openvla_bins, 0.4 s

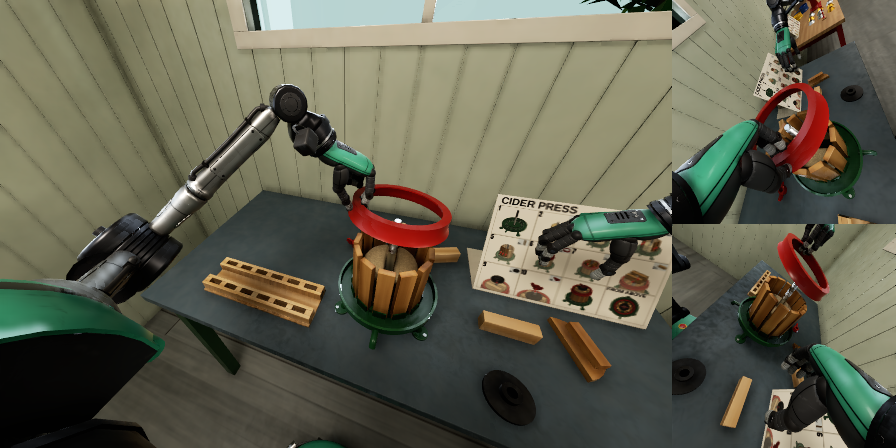R 464 83 452, 3 77 63, -86 -30 41, 65, tips 15 6 124, 21 87 126, 4 87 126, -13 87 122, -27 89 109. L 36 -37 471, 3 77 64, -99 13 -11, 0, tips 13 -40 122, 23 -55 124, 4 -55 124, -10 -43 56, -22 -42 51. Base. Camera 633, -3 -78 -63

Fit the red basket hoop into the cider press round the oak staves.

128 128 128 128 128 128 172 128 128 128 128 128 128 128 128 128 128 128 128 128 128 128 128 153 149 128 128 128 0 129 128 128 128 129 127 128 128 128 128 128 128 128 128 128 128 128 128
